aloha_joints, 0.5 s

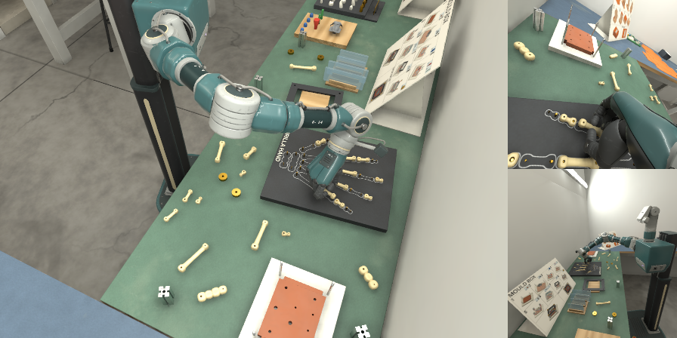R joints 101 48 -121 80 83 -102 160, 541 -389 29, 9 -7 -99, -62 -78 0, 0, tips 17 35 106, 19 54 108, 7 44 67, -10 41 59, -22 41 53. Torso joints 655. Base. Camera 439 -959 877, -10 59 -80, 99 16 -1
[1.768, 0.831, -2.114, 1.396, 1.442, -1.772, 2.799, 0.00, 0.017, 0.035, 0.106, 0.019, 0.054, 0.108, 0.007, 0.044, 0.067, -0.010, 0.041, 0.059, -0.022, 0.041, 0.053, 0.655, 0.000, 0.000, 0.000]

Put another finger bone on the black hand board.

[1.787, 0.835, -2.131, 1.421, 1.432, -1.760, 2.794, 0.00, 0.018, 0.038, 0.105, 0.019, 0.052, 0.107, 0.007, 0.044, 0.067, -0.010, 0.041, 0.060, -0.022, 0.041, 0.053, 0.655, 0.000, 0.000, 0.000]
